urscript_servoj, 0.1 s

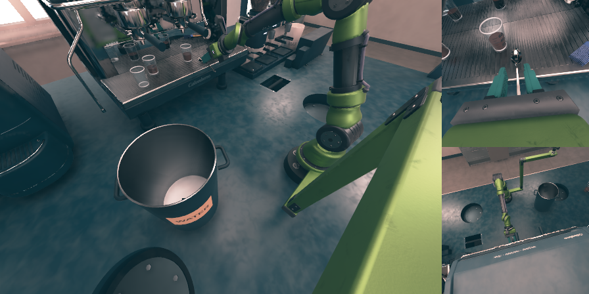R joints 8 24 4 95 32 8 139, 613 -32 232, 82 3 -58, 3 -100 0, 36. Camera 33 449 538, 43 -42 -80, -70 -72 0
servoj([0.1418, 0.4266, 0.0732, 1.6624, 0.5599, 0.1423, 2.4262])
rq_move(157)

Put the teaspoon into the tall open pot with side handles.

servoj([0.0933, 0.4494, 0.0224, 1.6469, 0.5623, 0.1272, 2.4612])
